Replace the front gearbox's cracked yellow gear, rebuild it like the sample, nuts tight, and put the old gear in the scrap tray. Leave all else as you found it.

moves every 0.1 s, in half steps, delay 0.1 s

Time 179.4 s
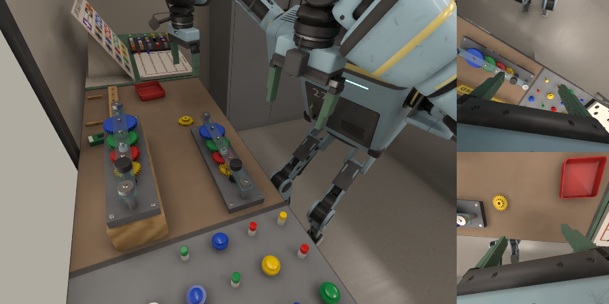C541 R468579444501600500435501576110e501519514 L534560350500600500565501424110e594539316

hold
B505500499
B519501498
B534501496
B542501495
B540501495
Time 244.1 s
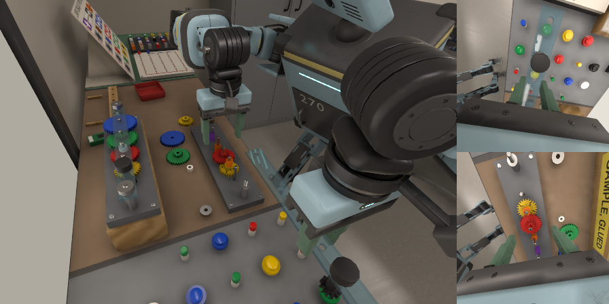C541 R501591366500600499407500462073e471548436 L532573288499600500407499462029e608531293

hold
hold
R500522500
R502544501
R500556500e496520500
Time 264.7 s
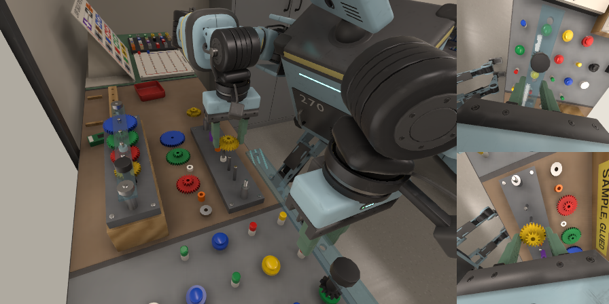C541 R505590357501600501405501470050e475547427 L532573288499600500407499462029e608531293

R503526495
hold
hold
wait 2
R498502499
R498506499
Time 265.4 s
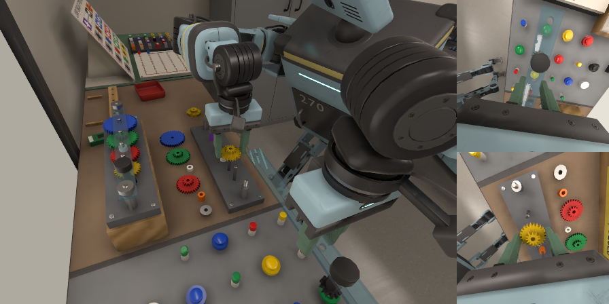C541 R506594356501600500404501471050e475549427 L532573288499600500407499462029e608531293

R500510500
R500512500
R500512500
R500510500
R500510500
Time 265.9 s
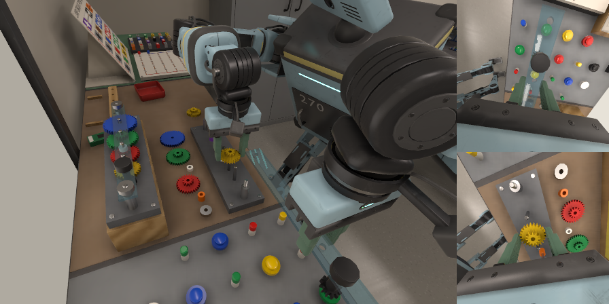C541 R505596356501600500404501471050e475550427 L532573288499600500407499462029e608531293

R500510500e500500500
R500510500e499500502
R500510500e499500502
R502512501
R500510500
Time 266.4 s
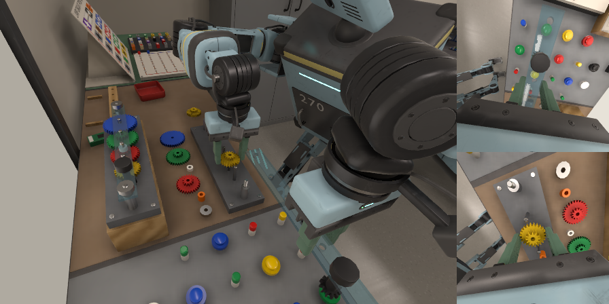C541 R505599356501600500404501471050e474551427 L532573288499600500407499462029e608531293

R500510500
R500510500
R500512500
R499512502
R499510502
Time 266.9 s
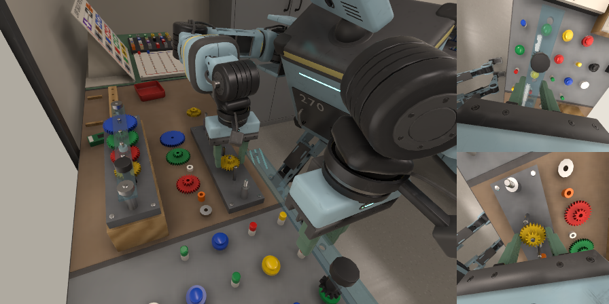C541 R506602356501600500404501471050e474553427 L532573288499600500407499462029e608531293

R500510500
R500510500
R500510500
R500510500
R500510500
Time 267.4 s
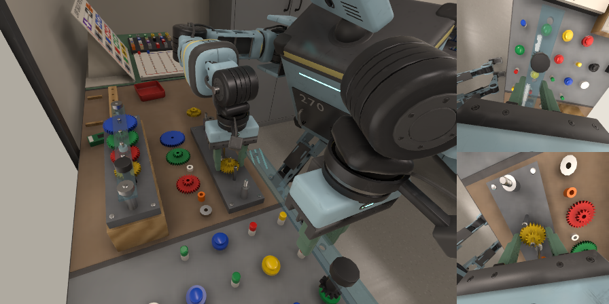C541 R505605356501600500404501471050e474554427 L532573288499600500407499462029e608531293

R500510500
R500510500
R500508500
hold
hold
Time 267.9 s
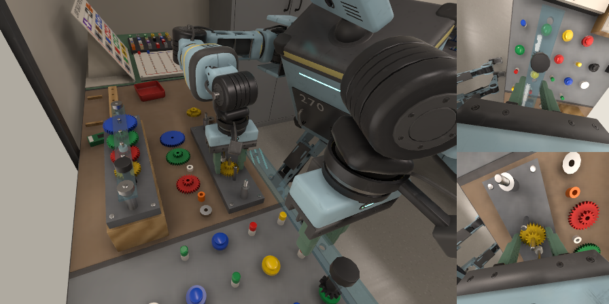C541 R505607356501600500404501471050e474555427 L532573288499600500407499462029e608531293

hold
R500500500500500500514
R500500500500500500512
hold
hold
R500496500
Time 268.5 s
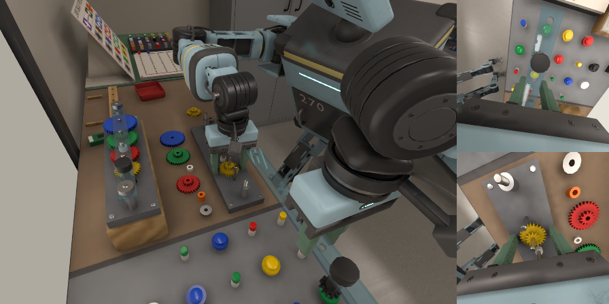C541 R505607356501600500404501471064e474555427 L532573288499600500407499462029e608531293

R500488500
R500476500
R500464500
R500452500
R500438500e506464501
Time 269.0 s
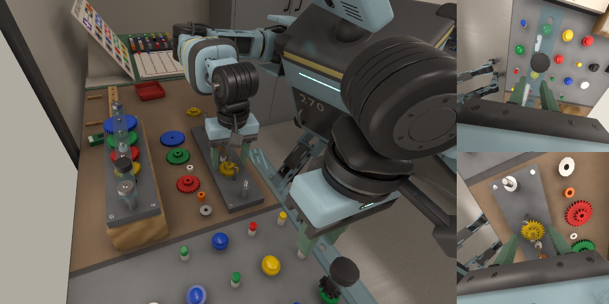C541 R505600356501600500404501471062e474552427 L532573288499600500407499462029e608531293

R492434489500498500488e512462491
R471446461500496500500e520470477
R451470436500494500477
R440496423500494500500
R442526427500494500492
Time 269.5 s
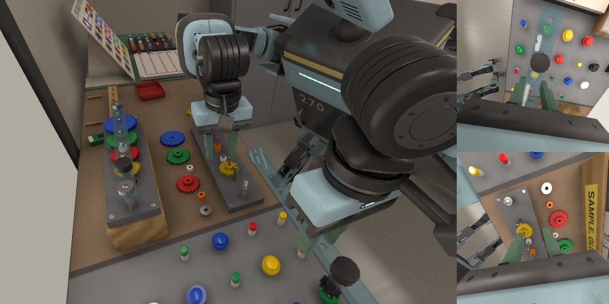C541 R496589345501600500405501468039e480546419 L532573288499600500407499462029e608531293

R455556445499494502500
R471570466499492502500
R486564483499492502500
R496546495499494502500
R500522500
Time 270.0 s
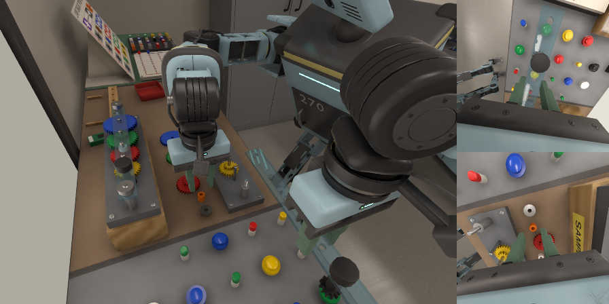C541 R489603336501600500408501462031e483555413 L532573288499600500407499462029e608531293

hold
hold
R500514500e499498502
R498528499
R498534499
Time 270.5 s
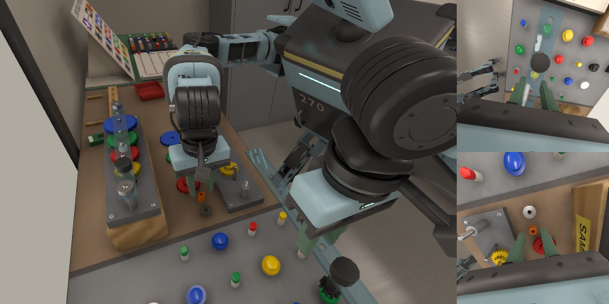C541 R489606336501600500408501462031e483556413 L532573288499600500407499462029e608531293

R500534500
R500524500
R502516501
hold
R500502500
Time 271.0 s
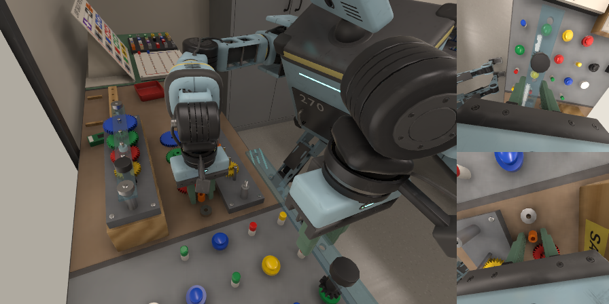C541 R490612336501600500408501462031e482559413 L532573288499600500407499462029e608531293

R498500499500500500476
hold
hold
hold
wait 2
R502486501
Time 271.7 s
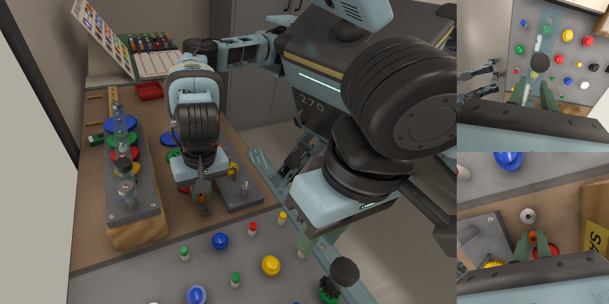C541 R489612336501600500408501462015e483559413 L532573288499600500407499462029e608531293

R502472501
R500452500
R502438501
R509418509e502454505
R517408523e496446519
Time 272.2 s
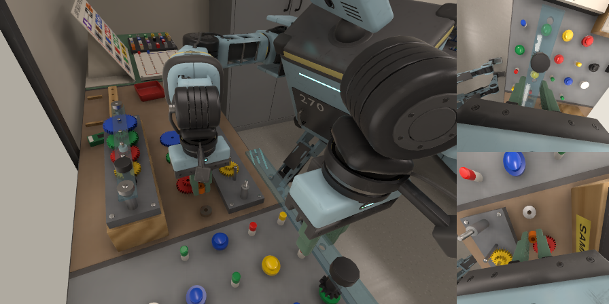C541 R490601336501600500408501462015e483552413 L532573288499600500407499462029e608531293

R534426546
R553456566
R559490574
R555514570e472500546
R539532549e479508534
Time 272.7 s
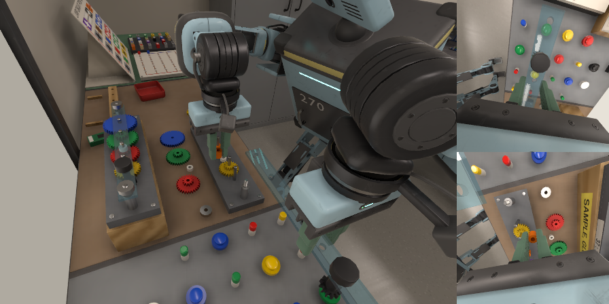C541 R501588351500600499408500462015e477546425 L532573289499600500407499462029e608531293

R521536528e487520516
R509524509e493512508
Re498508499
hold
hold
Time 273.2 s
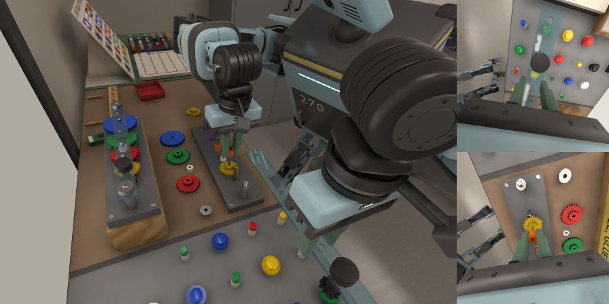C541 R506593356501600500408501462015e475548427 L532573288499600500407499462029e608530293

hold
R498504499
R499508502
R499512502
R500510500
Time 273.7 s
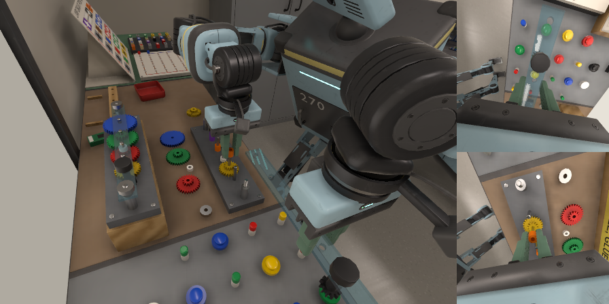C541 R505595356501600500408501462015e475549427 L532573288499600500407499462029e608530293

R500510500
R500510500
R500512500
R500512500
R500512500
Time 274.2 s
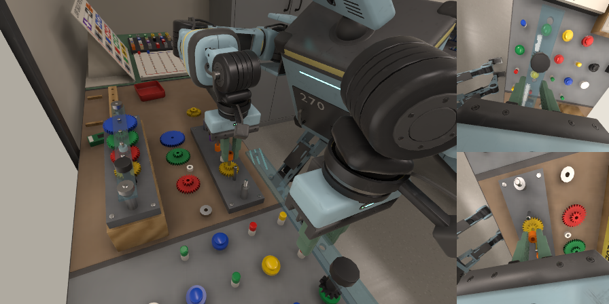C541 R505598356501600500408501462015e474551427 L532573288499600500407499462029e608530293

R500510500
R500510500
R500510500
R500512500
R500512500
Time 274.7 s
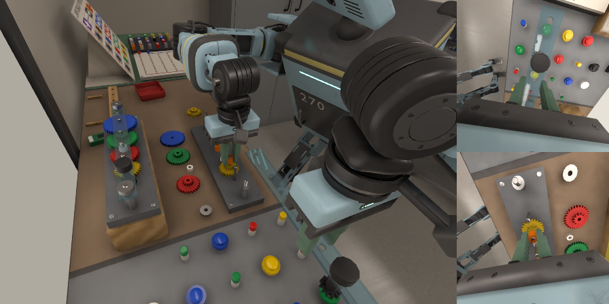C541 R505601356501600500408501462015e474553427 L532573288499600500407499462029e608530293

R500510500
R500510500
hold
hold
R500502500500500500515
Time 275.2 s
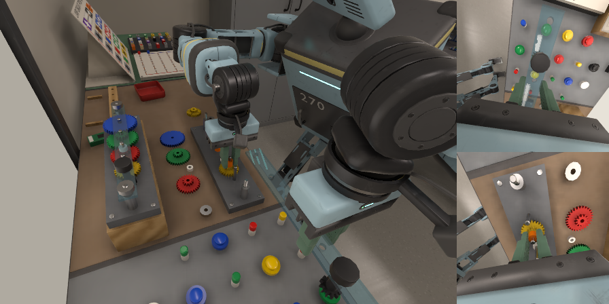C541 R505603356501600500408501462015e474554427 L532573289499600500407499462029e608530293

R500502500500500500512
hold
hold
R500498500
R500488500
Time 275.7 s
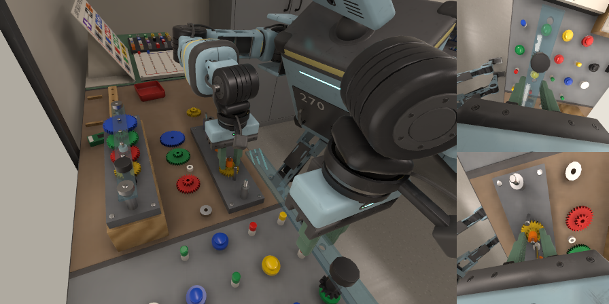C541 R505603356501600500408501462027e474554427 L532573288499600500407499462029e608530293

R500476500
R500456500
R498440499500500500517
R470440488e506464501
R434456475500500500534
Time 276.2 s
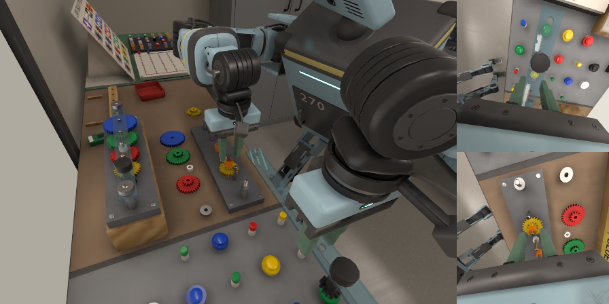C541 R505593356501600500408500462034e475548427 L532573289499600500407499462029e608530293

R411482466
R406508464500500500517
R421540470
R442566477
R468570487e498530495
